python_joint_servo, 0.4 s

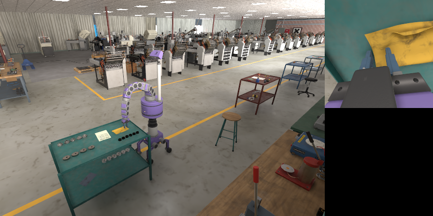R joints -24 21 15 23 -32 8 -63, 546 99 19, 4 0 -100, 100 0 4, 33. Torso joints 155. Base. Camera 1516 1916 1256, -61 -67 -43, -74 67 0
arm.servo_j([-0.414, 0.361, 0.254, 0.399, -0.563, 0.143, -1.102])
arm.gripper.move(0.033)
torso.move(0.155)
base.move(0.000, 0.000, 0.000)

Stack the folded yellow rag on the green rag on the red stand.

arm.servo_j([-0.414, 0.363, 0.257, 0.398, -0.565, 0.142, -1.114])
